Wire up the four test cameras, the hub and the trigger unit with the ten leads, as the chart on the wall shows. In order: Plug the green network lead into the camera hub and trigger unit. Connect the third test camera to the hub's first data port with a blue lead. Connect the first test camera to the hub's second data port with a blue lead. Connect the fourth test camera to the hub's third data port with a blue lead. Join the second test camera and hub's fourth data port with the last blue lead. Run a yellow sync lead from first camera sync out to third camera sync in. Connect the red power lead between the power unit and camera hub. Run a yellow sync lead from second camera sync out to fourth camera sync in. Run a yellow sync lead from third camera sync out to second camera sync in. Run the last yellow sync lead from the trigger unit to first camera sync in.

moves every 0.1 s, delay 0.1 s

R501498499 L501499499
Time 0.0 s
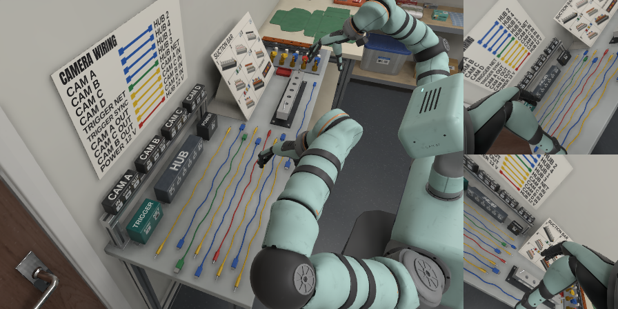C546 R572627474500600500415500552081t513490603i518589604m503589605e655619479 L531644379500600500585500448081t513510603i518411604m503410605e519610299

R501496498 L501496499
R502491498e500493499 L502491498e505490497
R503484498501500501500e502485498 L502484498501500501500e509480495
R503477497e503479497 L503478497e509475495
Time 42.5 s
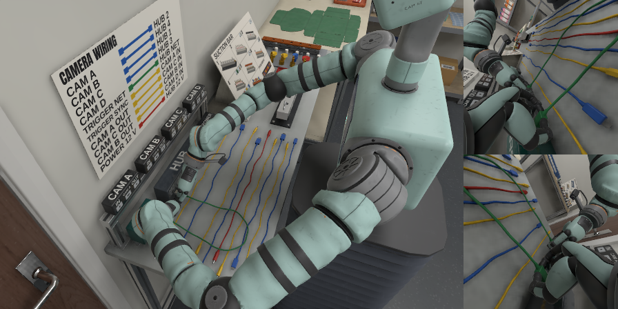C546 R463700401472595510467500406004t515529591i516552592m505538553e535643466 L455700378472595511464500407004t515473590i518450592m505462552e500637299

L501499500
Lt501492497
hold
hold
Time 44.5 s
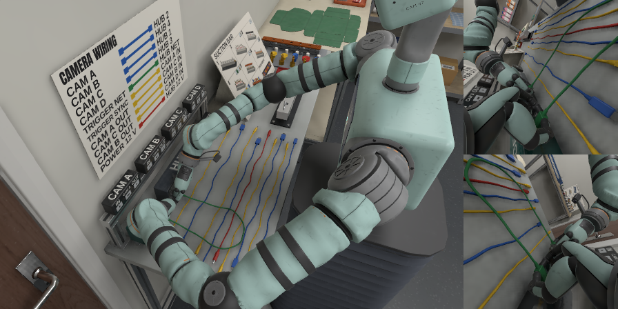C546 R460700401471595508474500404004t516528591i515551591m505538553e534642463 L452699380473596512465501406005t515473591i515450592m505462552e499638301

Rt501518489i504484490 Lt502482490i504516489m500500501
Rt501520488i504483489 L499499500500503500500t502480488i504518487
R500498501i504482488 L497499501500506500500t502479488i504519487
R498498502500499500500 L495499501500507500500
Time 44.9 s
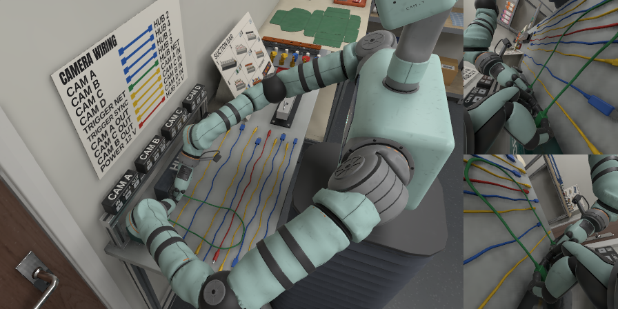C546 R460700402471595508473500404004t516528591i515551591m505538553e534642463 L452700379473596513462501408004t516473591i515450592m505462553e499638302

R496499503500497500500t501520487 L495499502500507500500t502479487i504519486
R494499504 L495499503
R493499504 L493499503
R492499504 L492500503
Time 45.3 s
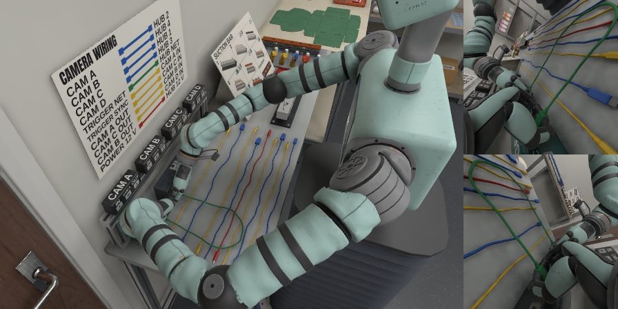C546 R459700402471595507476500403004t517528591i515551591m505538553e534642461 L450699380474595515455502411004t517473591i515450592m505462553e498639305

R492500505 L492500503
R493500504
R494500503 L495500502
hold
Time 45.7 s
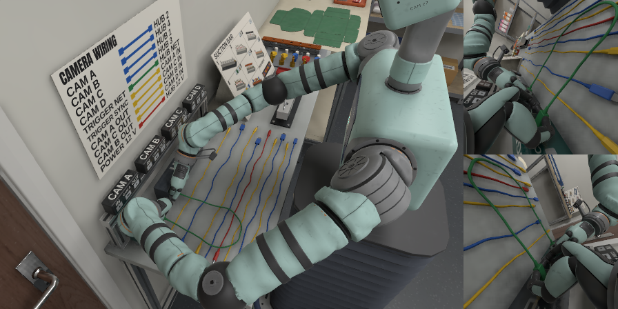C546 R457700403471595507476500403004t518529590i515551591m505538553e533641460 L449699380474595515455502411004t519472590i515450592m505462553e497639306

hold
R498500502500502500500 L497499501500498500500t498480488i504520486
R500499502500505500500 L499499501500495500500
R501499501500506500500 L501499500500494499500
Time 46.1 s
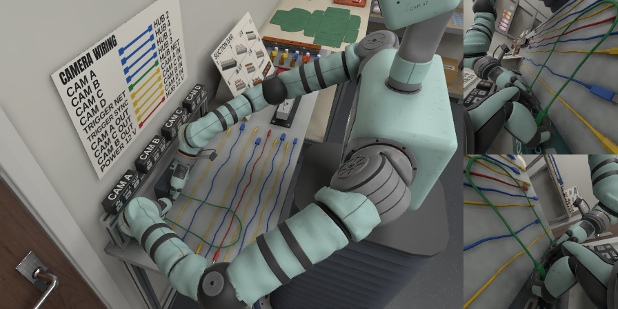C546 R457700403471595508474500403004t518529591i515551591m505538553e533641460 L449699380474595514457502410004t518473591i515450592m505462553e497639306

R502499500499505500500t498520488 L502499500500495499500
R503499500499503500500 L502499500500497500500
hold
Rt499518489i504483489 Lt499482489i504518487
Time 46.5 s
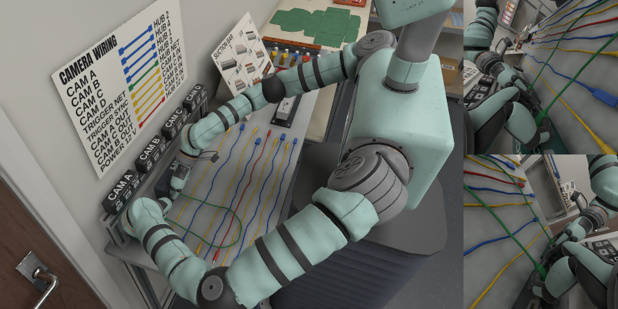C546 R457700403471595509468499405004t517529591i515551591m505538553e534642462 L449699380473596513462502407004t518473591i515450592m505462553e498638304

Rt499520487i504481487 Lt499480487i504520485
Rt499516491i503485491 Lt499486492i503515491
R501499501t500506498i501495498 L501499500t499495498i501506498e498497501
R501498501t500499500i499500500 L501499499t500501500i500499500
Rt500498500i499501500 L500498499499500500500
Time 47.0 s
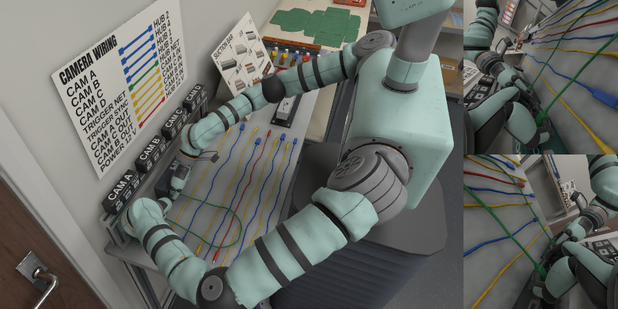C546 R457700403471595509468499405004t516528591i516551591m505538553e534642462 L449699380473596513462502407004t517473591i515450592m505462553e498638303

R502498501t500498500i499502500 L501498499t501502500i500498500
R506497499t500497500i500503500 L505497499t501503500i500498500
R511494497 L510495497t500503500
R515483496500501500500m500499501 L513486496500499501500i500498499
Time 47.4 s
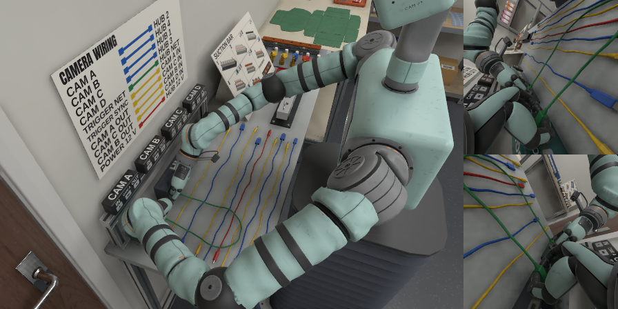C546 R458699402471595509468499405007t516526591i515554592m505538553e534642463 L450699380473596512462501407008t518475591i515447593m505462553e498637303

R516471496501503500500t499499500m500499505 L514476496500497501500
R518463495501506500500m500498506 L514470497499493501500t499501500m500501504
R520459495500510500500m500499506 L514470497499488501500t498500500m500500505
R523462501500514500500m500500505 L512474497499485501500m500500505
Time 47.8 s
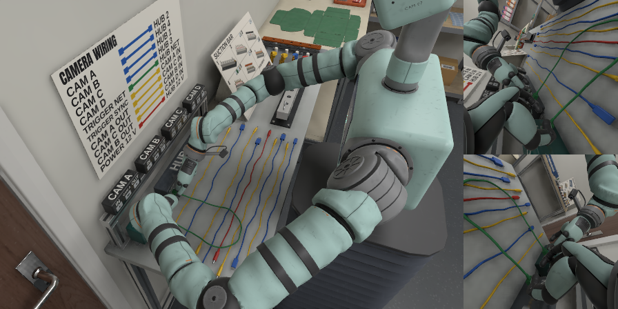C546 R465689400471595512463500407009t516524591i515555592m505537557e534638470 L455691378471595510468500405010t517477591i515445592m505463554e500631295

R526468511501517500500t499499500 L510479497500484500500t498500500m500500505
R527477524501518500500m500500502 L510483498500484500500m500501504
R527486535501518500500i500501500 L511485498500483501500
R527490541500519500500m500500501 L511485499500483501500m500500502
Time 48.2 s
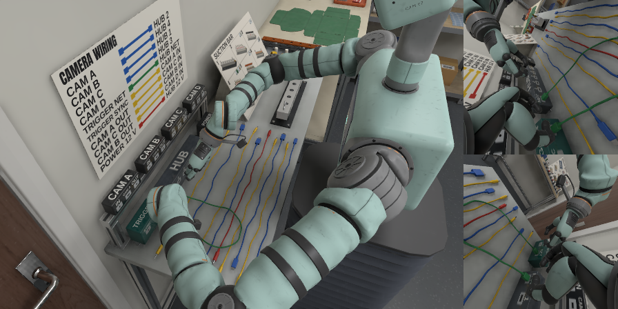C546 R475675405474595519442500418010t515523591i515555592m505537562e536634480 L459681376469595502491499400010t515477591i515445592m505463561e501622289

R527491544501519500500 L512485499500483500500
R527492545501518499500 L513487500500483500500
R527493545501518500500t500499500 L513488500499483501500
R527493544502519500500e523492528 L514488500499483501500
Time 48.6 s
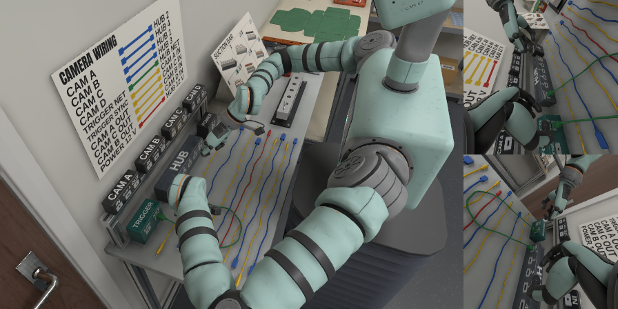C546 R487671424480595525422500438011t515523591i515556592m505537562e546634494 L464676375468595493518499402010t515477591i515445592m505463562e503620286

R527493545502519499500i500501500 L515488500500483501500
R527493545502519499500 L515489500500483501500
R528492545501519500500t500499500 L515489501500482501500i500499500
R527492545501519500500 L515489501500482501500
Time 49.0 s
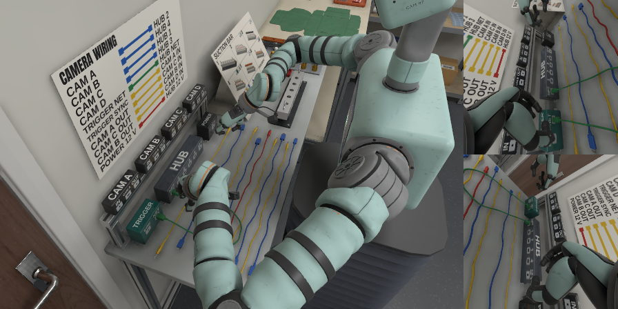C546 R499668443487594531408500462012t515522591i515557592m505537562e557630506 L470671374470594485542499409010t515477591i515445592m505463562e503622287

R526493545502518499500i499501500 L515490501499483501500t500501500
R523493542502517499500 L515490501499483500500
R519494537501515500500 L513490501500484500500
R516496526501511500500 L512491500499486501500
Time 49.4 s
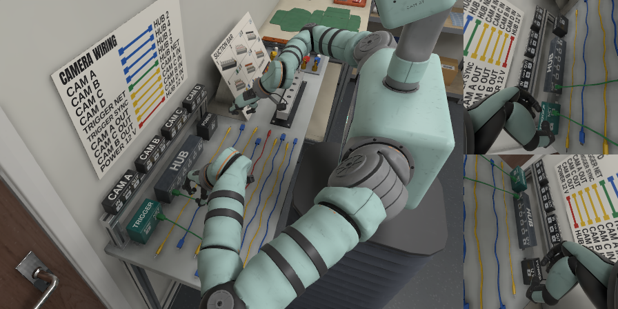C546 R510665462495594535401500488013t514521591i514558592m505537562e571625516 L476667374474594477565500424011t515477591i515444592m505463562e500625292

R513497515501507499500 L511493500499489501500
R507497507501504499500 L507496500
L503498499
R501499499
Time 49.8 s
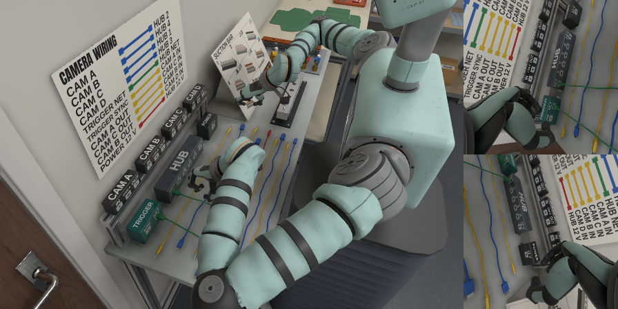C546 R516664471500593535400500500013t514521591i514558592m505537562e578621519 L480664374476593473576500435012t515478591i515444592m505463562e497626297

hold
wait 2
L501499499
R500499499 L501500499500499500500
hold
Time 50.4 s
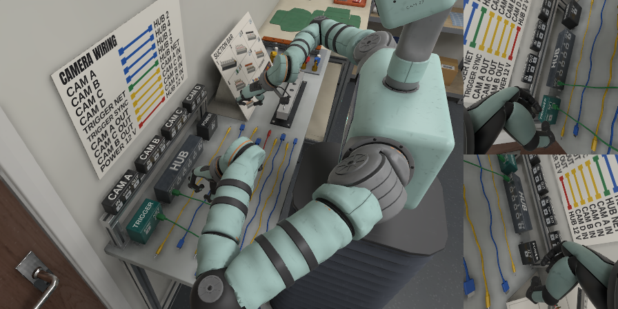C546 R516664470500593536400500500013t514521591i514558592m505537562e577621519 L481664374477593473576500435012t515478591i515444592m505463562e497626297

hold
hold
B497503500
B490510499
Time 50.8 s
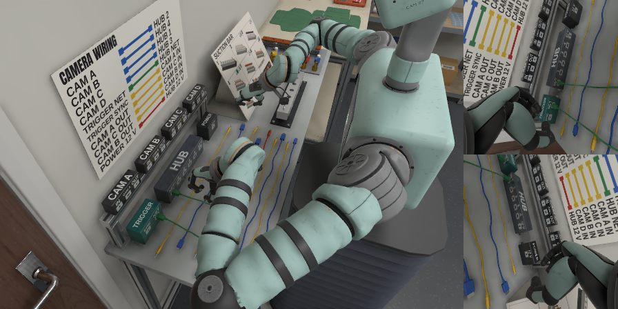C546 R515664470500593536400500500013t514521591i514558592m505537562e577621519 L481665374477593472577500436012t515478591i515444592m505463562e497626297

L502498497 B483517499
B483517499
B491509499
R500499500
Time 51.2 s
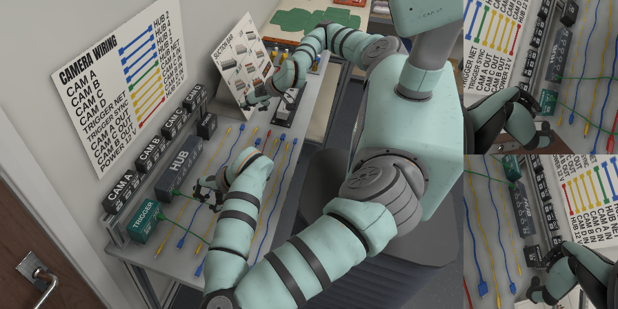C546 R520664461500593536400500500013t514521591i514558592m505537562e581621512 L485664365477593473576500435012t515478591i515444592m505463562e500625289

hold
hold
hold
hold
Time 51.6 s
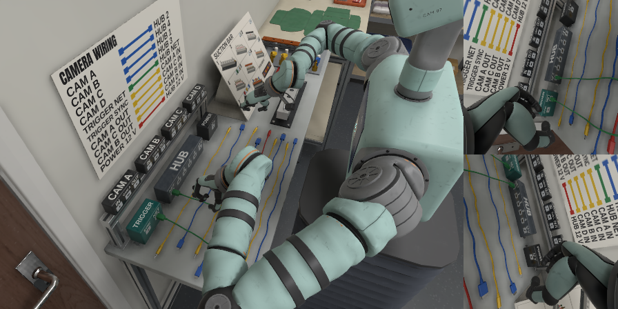C546 R519665464501594535400500501013t514521591i514558592m505537562e582621511 L483665368477593472576499435012t515478591i515444592m505463562e500626290

hold
hold
hold
hold
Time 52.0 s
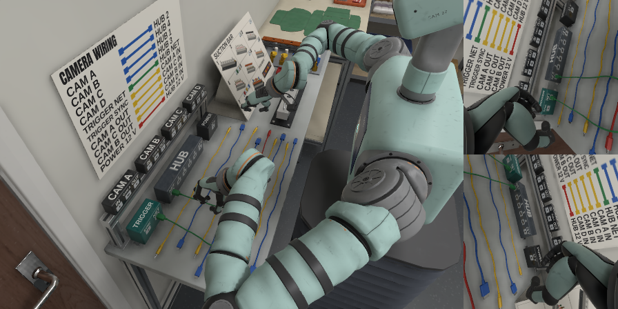C546 R520664462500593536400500500013t514521591i514558592m505537562e582621511 L485664365477593473576500435012t515478591i515444592m505463562e500626289

R497502506500501500500 L495501501500499500500
R495504511500503500500 L491503497500498500500
R495508516500505500500 L486508491500496500500
R495513522500507500500 L481514488500493500500
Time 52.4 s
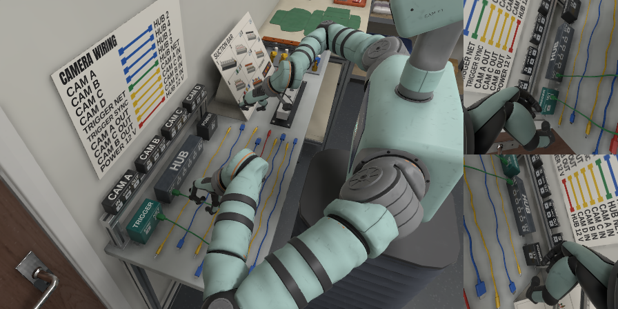C546 R518666466502593536400500504013t514521591i514558592m505537562e582621511 L481666365478593472578499437012t515478591i515444592m505463562e501626289

R493520528500509500500 L475521487500491500500
R490526533500511501500 L471527486500491501500
R489531532500512501500 L472531487500490501500
R490534528500511500500 L475533489500490500500
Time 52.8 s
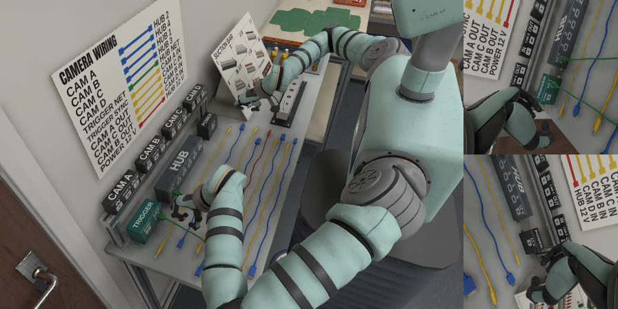C546 R514676479507594535402500519013t514521591i514558592m505537562e587624512 L469677359482593469586499448012t515478591i515444592m505463562e503629286

R493533521501510500500 L481532491500491500500
R496528515501508501500 L486527492501493501500
R498519509500505501500 L492519495501495501500
R499511505500503501500 L496511497500497501500
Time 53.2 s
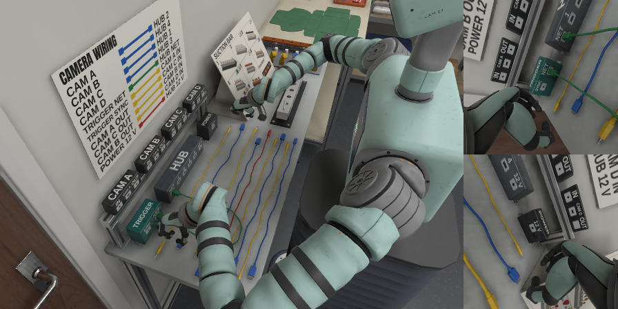C546 R511691488512593534405501532013t514521591i514558592m505537562e587632509 L461690355486593467591499459012t515478591i515444592m505463562e505636288

R500505502
L501500500
hold
hold
hold
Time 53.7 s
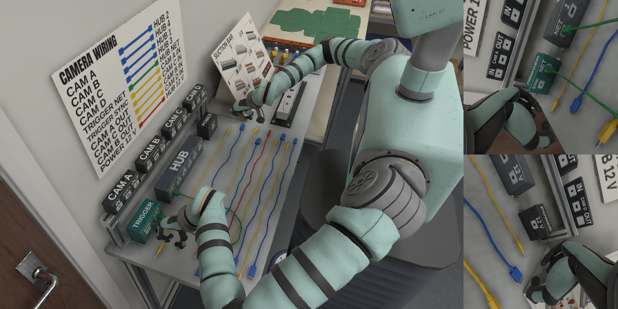C546 R511693489512593534406500534013t514521591i514558592m505537562e587633509 L460693355486593467592500461012t515478591i515444592m505463562e505638289

hold
R501501499 L501503499500499500500
R501504499500499500500 L501509499
R501509499500498500500 L502518500500498500500
R501513499500497500500 L503525501501497501500e503513507
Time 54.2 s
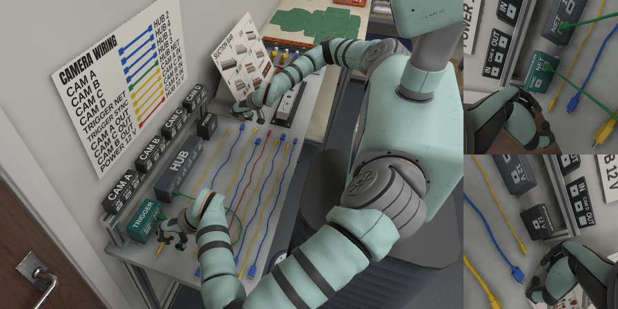C546 R511695489512593534405500533013t514521591i514558592m505537562e587634509 L460696355487593466593499462012t515478591i515444592m505463562e506639289

R501516499500496500500 L504524503500497501500
R501517499500496500500 L505518506500498500500
R501516499500497500500e499504498 L506509511
R501513500 L507502515
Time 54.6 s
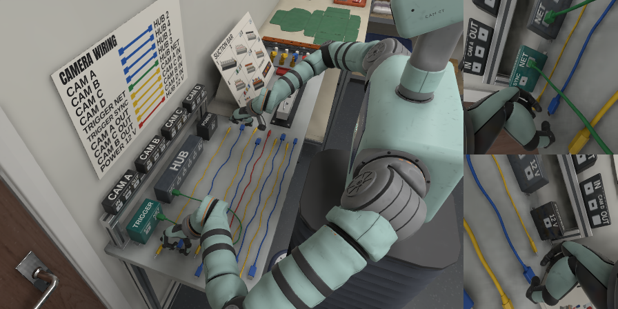C546 R511702488510593534404501528013t514521591i514558592m505537562e588637507 L462706357488593466594500466012t515478591i515444592m505463562e507645293

R501510500 L506500516
R501507499 L506500514
R501505499 L504502509
R501503499 L502504503
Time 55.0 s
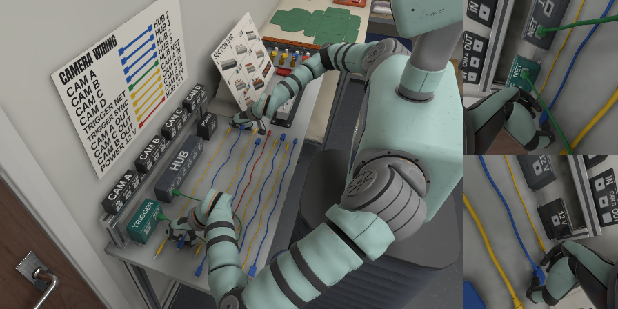C546 R511707488510593534404501527013t514521591i514558592m505537562e587639506 L464707364488593466594500466012t515478591i515444592m505463562e507649298

R501501499 L501502500
Rt500499500
hold
Rt500503500i500497500 Lt500497500i500502500
Rt501505500i501495500 Lt500495500i500505500
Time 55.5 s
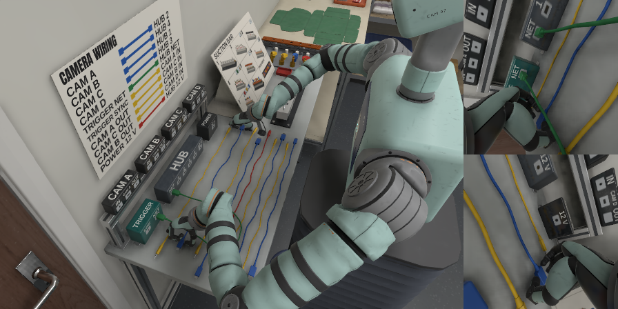C546 R511708488510593534404500527014t514521591i514558591m505537562e587639506 L465708364488593466594500466011t514477591i515444591m505463562e507649299

hold
Ri500496501 Li500504501
Ri500496501 Li500504501
Rt500499500i500498501 Li500504501
Rt500502498i501496498m500500499 Lt500501499i500502499
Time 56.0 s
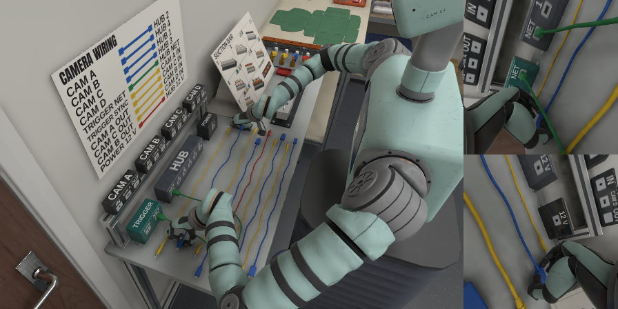C546 R511708488510593534404500527007t515526591i515553591m505537562e587639506 L464708364488593467594500466004t514473591i515449591m505463562e507649299

R502499500t501508495i502491495m500500497 L501499499t501494497i501506497m500500498
R502497500t501513493i502488493 L502497499t502488494i502510494m500500497
R501492500t501511495i502490495m500500497 L501492499
R500487499t501508497i502492497m500500497 L501487499t501494497i501506497m500500497
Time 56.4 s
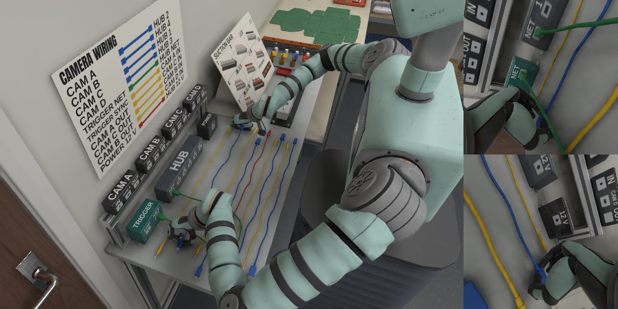C546 R511708488510593534404500527006t515526589i515552590m505537560e587639506 L464708364488593466594500466003t514473590i515451591m505463561e507649299

R500481499t500506498i501494498 L501481499t501496498i501504498
R501476499m500500497 L501477500t500496498m500500497e494491498
R501479499 L501480500t500494498i501506498e494491499
R500485499t501506498m500500498 L501485500m500500497
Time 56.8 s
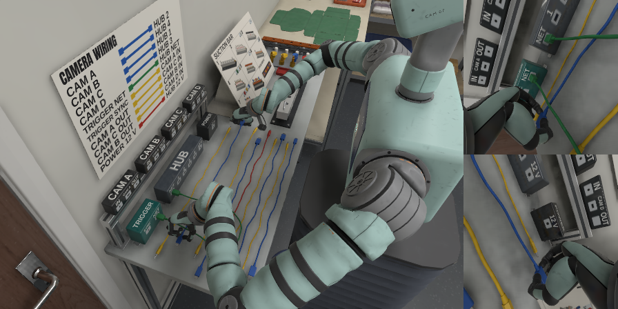C546 R511700488510593534404500527006t514526590i515551591m505537557e588636508 L465700364488593466594500466003t515473590i516451591m506463558e506647298

R500491500m500500498 L501491500
R501496500 Lt501493497i501507497m500500498
hold
Rm500501499 Lm500499498
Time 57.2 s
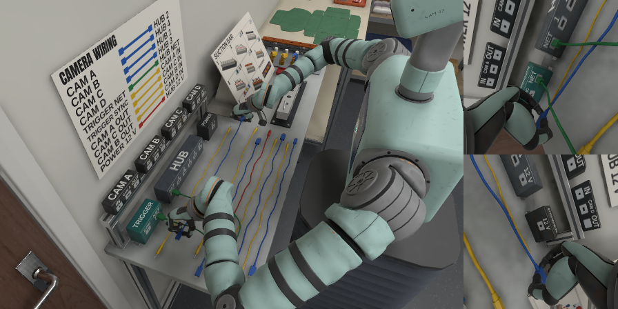C546 R511696488510593534404500527006t515526590i515551591m505537554e588634509 L465696364488593466594500466003t514473590i515451591m506463555e505645298

R502499499
R506499497500501498500 L506498498499499498500
R513498495499501495500 L513498495498499496500
R523497491498503491500 L523497491497498492500
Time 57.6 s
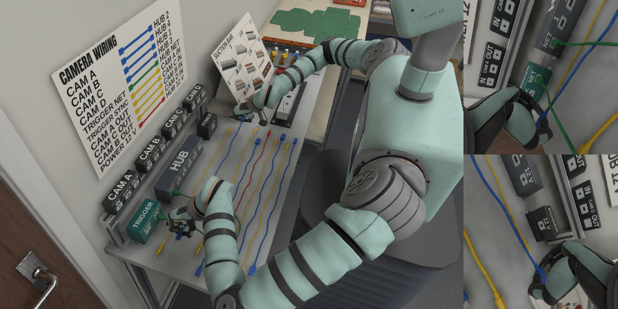C546 R512696488511593534404502528006t515526590i515551591m505538553e588634509 L466696364489593466594498466003t515473590i515451592m506462553e505645298

R532497487497505487500e501494503 L533496489495497488500
R538497485496506485500t500507497i501493497m500500499e500492503 L539497487494496485500t501491496i502508495
R540497484496506484500t501509496i502491496 L542497486493496484500t501490495i502510494
R541497484496506483500t501510495i502490495 L542497486493496483500t501488495i502511494
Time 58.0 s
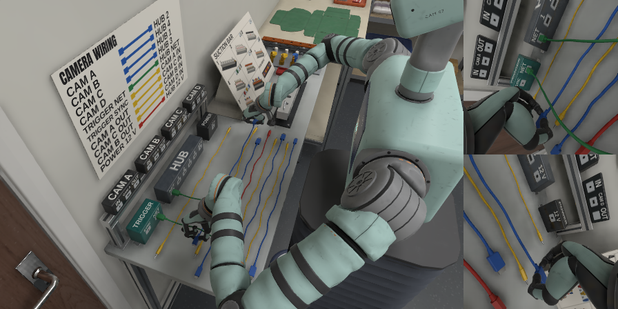C546 R525696483529591529408519533006t515526590i515551591m505538553e589632510 L479696359506591460594481471003t515472590i515451592m506462553e507646296

R541497484495506482500t501512495i502489494 L542498486493496483500t501487494i502512493
R541497484495506482500t501513494i502487493 L542497485492496484500t502485493i503513492
R541496484496506482500t502514493i503487492 L542496485492496484500t502485492i503514491
R540491484496505482500t502516492i503486492 L541491487493498483500
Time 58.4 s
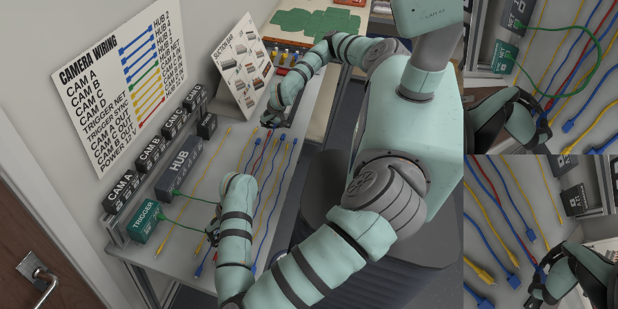C546 R541695476550584520417541538006t515526590i515551591m505538552e590629511 L496695354526584453589460478003t514472590i516451592m506462553e506644294

R535482485497501484500 L536482489493500485500
R517469489498494490500 L520469495495506490500
R499460492498488497500 L503460501499512496500
R490464489498485501500 L495464503501513500500
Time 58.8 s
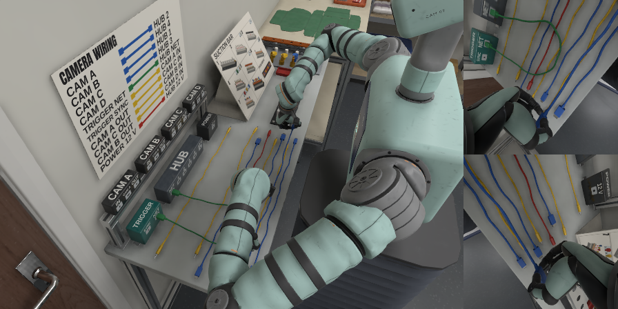C546 R557687469569571516429561536006t515526590i515551591m505538552e587623512 L513687348542571443577439482003t515472591i515451592m506462553e500634295

R486473484497484503500 L493473502503512501500
R482480481495484505500t501514493i503487493 L493480501505511502500t502487493i503513492e500488494
R479485480495484506500t500512494i502488494 L493485501505511503500t501491496i502509495e503495492
R479488479495484506500t500510495i502490495 L489488503505511503500t500494497i501507496
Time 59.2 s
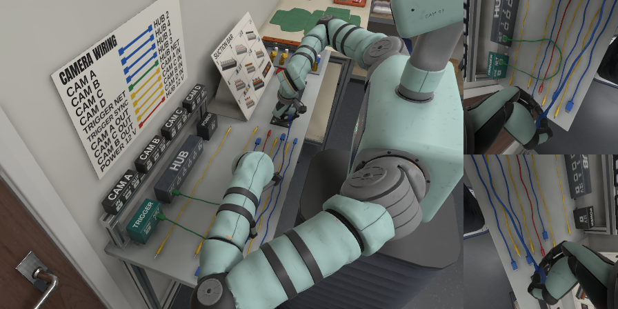C546 R551675464560575528420558514006t515526590i515551591m505538552e581617512 L509674349530574440573442464003t515472591i515451592m506462553e497625294

R480489479495484506500t500509496i502491495e487512494 L485489504506511503500
R481490479494484507500t501510496i502490495e489514493 L484490504506511503500t500492497
R483491479494485507500t501512495i502488494e490513493 L484491504506511503500t501491496i502509495
R484491479495485507500t501513494i502487493e490514492 L484491503506511504500t501489495i502510494
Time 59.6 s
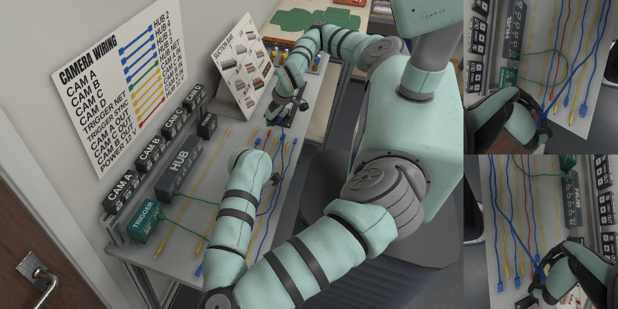C546 R541670455544583535414550489006t515526591i515551592m505538552e575622508 L502670351516581443568449447003t514472591i515451592m506462553e500627290

R486492478495484507500t501515492i503486491 L485492503507512504500t502488494i503512493
R487494478495484507500t501513493i503487492 L486493502507512504500t502486493i503513492
R486495479494485507500t501515492i503486491 L486494501507512504500t502485492i503514491
R483495481494485507500t501514493i503487492 L487495501507513505500
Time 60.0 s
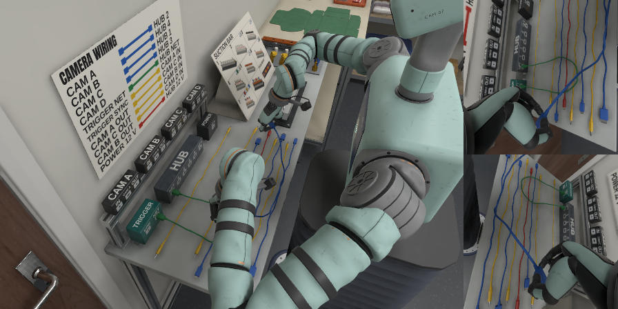C546 R533668445527589537415540465006t515526591i515551592m505538552e570628505 L495667353502587450560459431003t515472591i515451592m506462553e505633286

R479496482495485507500t501515492i503486491 L489496500508514505500e522524492
R478497483495484507500i503485491 L490496499508514505500e523524493
R478497483495484507500 L491496499507514505500e521520494
R478497483494484507500 L494496498507514505500e520517494
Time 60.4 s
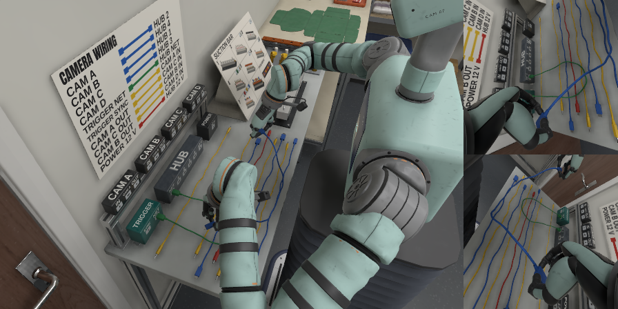C546 R524666438511593534421530446006t515526591i515551592m505538552e568636500 L489666354489591461548470417003t515472591i516451592m506462553e514643282

R478497484494484507500 L495496497507513504500e521516494
R477497484495485507500 L494497498507514504500e519515496
R477497483495485507500 L491496499507514505500e516514498
R476499483495484506500 L488496499507513505500e513514501
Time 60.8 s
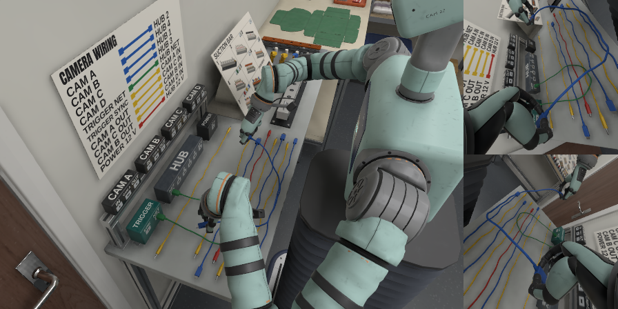C546 R512666429493596526437516424006t514526591i516551592m505538552e566643494 L485665353475594477528484405003t515472591i516451592m506462553e523650280

R474502483495484506500 L485496500507513504500e510512504
R470507481495484506500 L486496501507514504500
R468515479495486506500e490518473 L487497501506512504500
R467524480496490504500e491520470 L491497501504508503500
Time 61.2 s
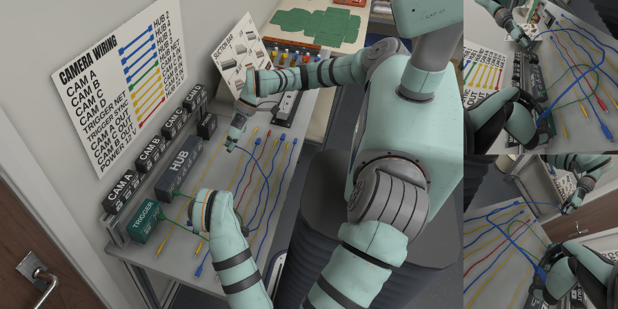C546 R499667421480597516457505410005t514526591i516551592m505538552e561649486 L478663354467594493508496400003t515472591i516451592m506462553e528655281

R467531482498493503500 L496497501502505501500
R469536484499496502500 Lt501487493i502513492
R472538486500498501500 Lt501491496i502509495
R474535489t503515492 L502499501500500501500t501493497i501507496
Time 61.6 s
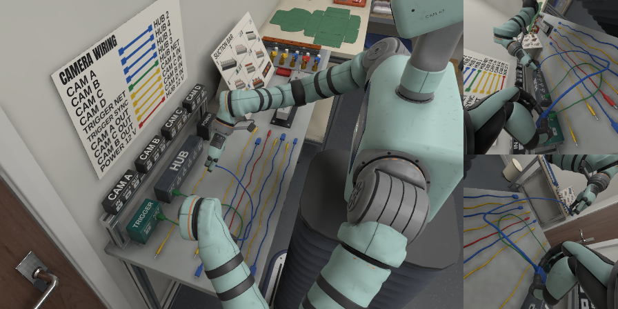C546 R483681412475596509468500405005t514526591i516551592m505538552e556655473 L475663354465594500500500400003t515472591i516451592m506462553e528656282

R476531493
R478526499500500501500
R481520504
R485512506 L501498501
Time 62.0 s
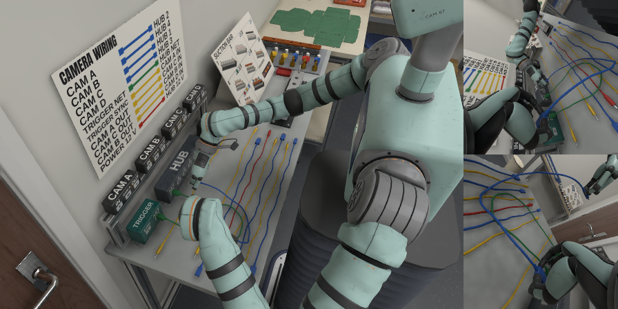C546 R472695409475596509469501405005t514526591i516551592m505538552e552656463 L475663354464593500500500400003t515472591i516451592m506462553e528656282

R490506505
R496502503
Rt502511495i501489494
R501498501t502507497i500493496 L502498500
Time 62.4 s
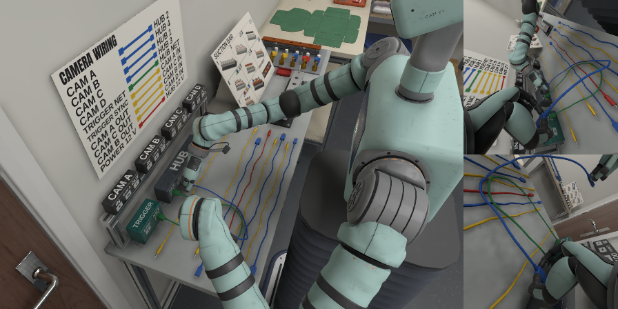C546 R467700411474596509469500405006t515526591i516551592m505538552e549655460 L475663354464593500500500400003t515472591i516451592m506462553e528656282

hold
hold
hold
L501498501
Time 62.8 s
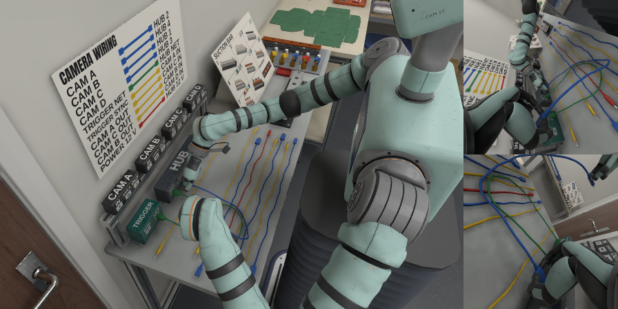C546 R467700411474596509469501405006t516526591i515551592m505538552e549655460 L475663354464593500500500400003t515472591i516451592m506462553e528656282

hold
hold
R501498501501499501500
R499498501501497502500
R499497501501497502500
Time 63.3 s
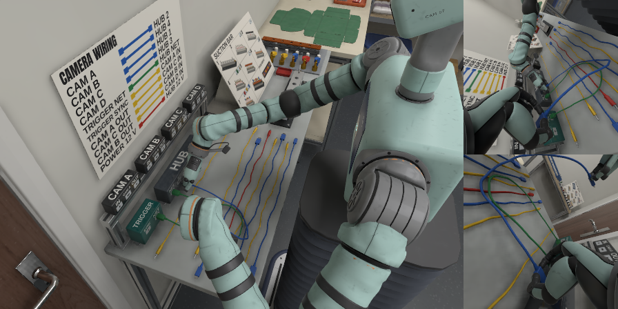C546 R467699411473596510469501405006t516526591i515551591m505538552e549655460 L475663354464593500500500400003t515472591i516451592m506462553e528656282

R499497501501497502500
hold
hold
L502498501
